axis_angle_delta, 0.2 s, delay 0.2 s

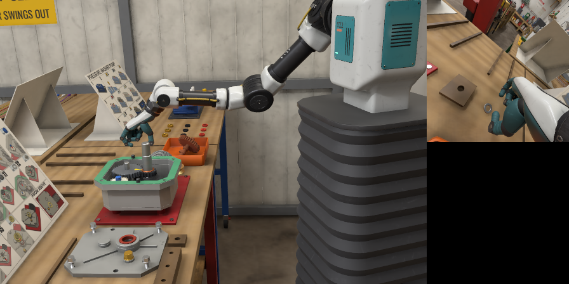R 556 -505 923, 0 0 -100, 94 -34 0, 21, tips 16 22 106, 17 72 107, 6 43 74, -10 40 67, -21 39 60. Base. Camera 680 1000 1442, -24 -91 -32, -96 27 -4

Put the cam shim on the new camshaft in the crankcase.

position: 0.0 0.0 -0.6; gripper: 2.1; thumb: 0.0 0.0 0.0; index: 0.0 0.0 0.0; middle: 0.0 0.0 0.0; ring: 0.0 0.0 0.0; little: 0.0 0.0 0.0
base: 0.0 0.0 0.0
